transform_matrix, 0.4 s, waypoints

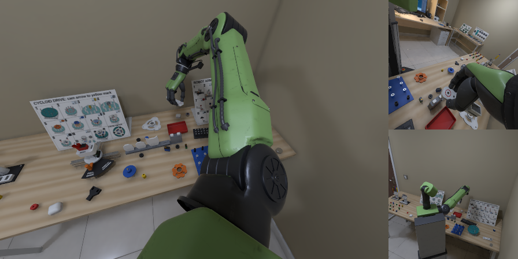R 442 -474 277, -14 8 -99, 27 96 4, 25, tips 14 24 124, 24 64 125, 6 65 125, -10 43 56. Base. Head -58 50. Camera 91 -66 692, 34 -54 -77, -85 -53 0
matrix: -0.954 0.267 -0.135 0.442 0.258 0.963 0.079 -0.474 0.151 0.040 -0.988 0.277; gripper: 0.025; thumb: 0.014 0.024 0.124; index: 0.024 0.064 0.125; middle: 0.006 0.065 0.125; ring: -0.010 0.043 0.056
base: 0.000 0.000 0.000
head: -1.011 0.873

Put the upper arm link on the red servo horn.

matrix: -0.967 -0.180 -0.182 0.441 -0.191 0.980 0.045 -0.388 0.170 0.078 -0.982 0.284; gripper: 0.011; thumb: 0.015 0.037 0.121; index: 0.023 0.059 0.124; middle: 0.006 0.059 0.123
